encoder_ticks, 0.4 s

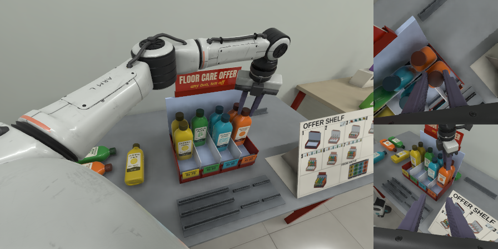R joints 105 44 -87 63 136 -84 -61, 574 -176 414, 7 74 -67, 100 -9 0, 44. L joints 97 12 -94 51 87 -86 57, 653 135 241, 20 7 -98, 32 -95 0, 32. Torso joints 396. Base. Head 36 42. Camera 138 49 592, 60 44 -67, 59 -81 0
3241,2552,1055,2765,3599,1095,1354,44,3156,2189,976,2630,3036,1071,2701,32,396,0,0,2048,2458,2526

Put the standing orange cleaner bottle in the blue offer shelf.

3241,2553,1055,2767,3599,1096,1355,44,3147,2191,975,2638,3031,1077,2708,0,396,0,0,2048,2457,2526
